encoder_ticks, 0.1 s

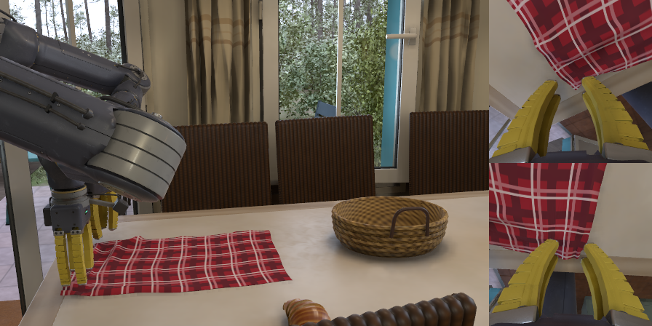R joints 68 15 -114 131 -157 101 92, 275 -23 803, 0 0 -100, 0 -100 0, 43. L joints 68 46 -117 141 -162 93 51, 280 209 804, 0 0 -100, -42 -91 0, 41. Camera 503 -939 1225, 11 97 -22, 99 -12 -2
2821,2215,749,3541,262,3195,3099,43,2820,2572,716,3658,202,3108,2633,41

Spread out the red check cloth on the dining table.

2846,2208,777,3559,294,3217,3096,50,2849,2573,733,3683,235,3131,2627,50
